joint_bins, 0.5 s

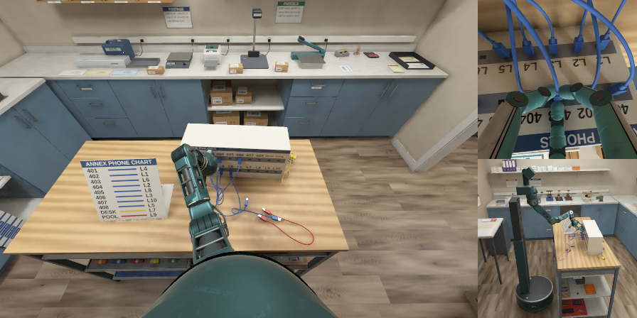R joints -23 34 73 -35 -102 -28, 649 134 162, 69 2 -72, 42 80 42, 11, tips 0 -10 154, 9 5 151, -18 10 153. Torso joints 842. Base. Head 0 50. Camera 101 0 833, 65 0 -76, 0 -100 0

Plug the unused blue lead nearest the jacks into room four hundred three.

125 121 144 126 120 125 0 128 128 128 128 128 128 128 128 128 128 128 128 128 128 128
